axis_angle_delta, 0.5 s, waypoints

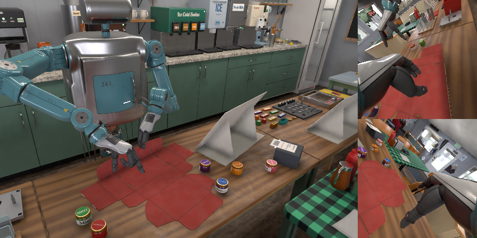R 591 -135 179, 20 15 -97, 78 57 25, 70, tips 15 -12 123, 15 102 125, 6 44 75. L 385 23 128, -9 -10 -99, -72 69 -1, 39, tips 15 -20 124, 21 -74 125, 4 -74 125. Base. Camera 1241 -382 706, -74 51 -44, 55 83 4

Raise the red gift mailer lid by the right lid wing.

right position: -0.2 0.0 0.1; rotation: -0.02 -1.00 0.05 0.3; gripper: 7.0; thumb: 0.0 0.0 0.0; index: 0.1 0.4 -0.1; middle: 0.0 0.0 0.0
left position: -0.1 0.0 0.1; rotation: -0.09 -0.99 0.10 0.2; gripper: 3.9; thumb: 0.0 0.0 0.0; index: 0.0 0.0 0.0; middle: 0.0 0.0 0.0
base: -4.2 0.0 0.0
